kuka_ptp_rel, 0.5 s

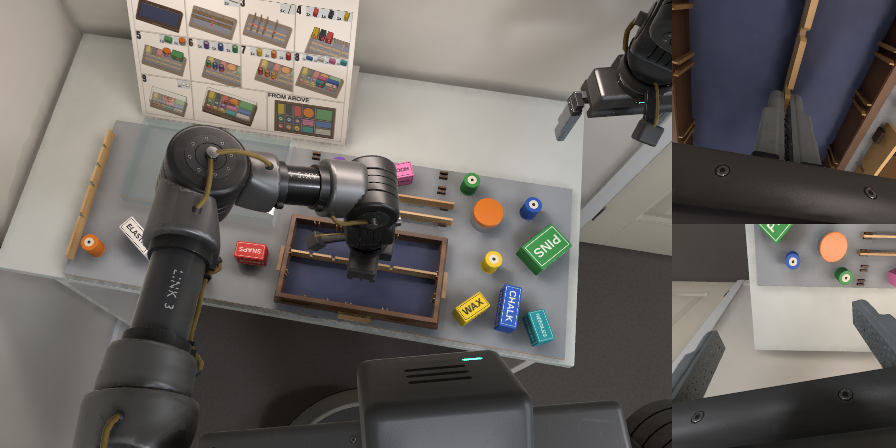R joints 120 44 -113 103 -84 20 146, 513 -346 332, 0 0 -100, 0 100 0, 110. L joints 81 -4 -114 89 -66 -9 80, 432 -6 40, 0 0 -100, 97 -24 0, 3. Torso joints 807. Base. Camera 103 57 1113, 35 -2 -93, -8 -100 -1

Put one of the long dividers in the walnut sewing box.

R: PTP_REL {A1 0.06, A2 0.05, A3 0.04, A4 0.16, A5 -0.02, A6 0.00, A7 0.11}
L: PTP_REL {A1 0.08, A2 -0.02, A3 -0.03, A4 0.17, A5 -0.01, A6 -0.10, A7 -0.22}
L: GRIP(19.9)
